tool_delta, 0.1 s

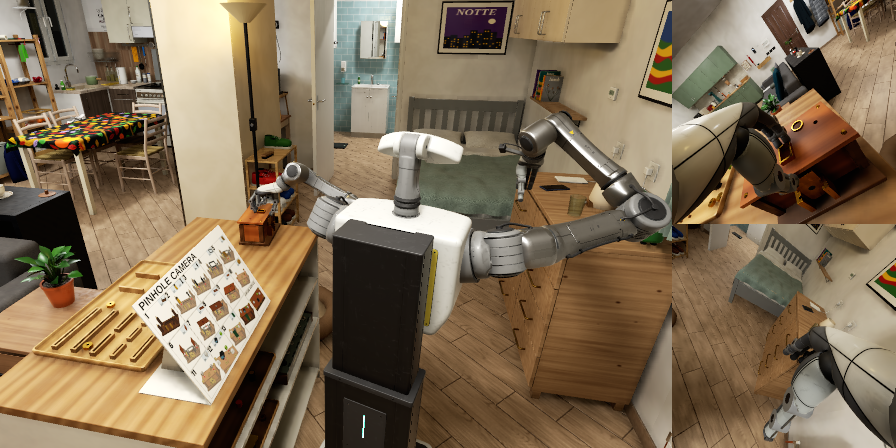R 606 482 1287, 0 100 0, 44 0 90, 104, tips 9 -10 133, 25 112 135, 7 113 135, -11 113 131. L -302 690 1607, -22 98 0, 97 22 -11, 48, tips 13 -17 134, 26 -81 136, 7 -81 136, -11 -47 60. Base. Camera 808, 0 42 91, 100 0 0

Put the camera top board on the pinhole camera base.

R500500500500500500500 L500502505500500500486t498481497i499509499m499510497r500501500 B500500500
